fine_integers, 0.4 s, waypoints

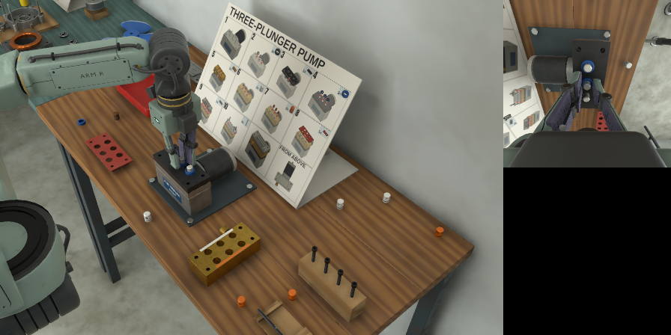R 580 241 110, 0 4 -100, -99 -11 0, 18. Base. Camera 258 -492 826, 41 60 -69, 82 -57 -1
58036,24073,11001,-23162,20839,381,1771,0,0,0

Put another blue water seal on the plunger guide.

58041,24081,10775,-22824,21183,381,835,-8,8,5
